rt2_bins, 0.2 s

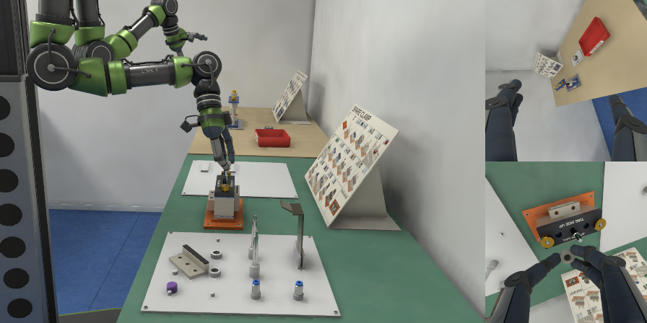R 422 -240 962, 34 12 -93, 36 90 25, 13, tips 0 -16 145, 12 15 146, -12 13 146. L 469 491 1189, 71 50 -50, -41 -28 -87, 126, tips 0 75 145, 12 -74 147, -12 -74 147. Base. Camera 160 -1295 1282, 27 92 -28, 96 -27 4

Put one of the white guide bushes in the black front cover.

0 122 138 133 116 132 181 254 128 128 128 128 128 128 128 128 128 128 128 128 128 128 128 0 128 128 128 128 128 128 128 128 128 128 128 128
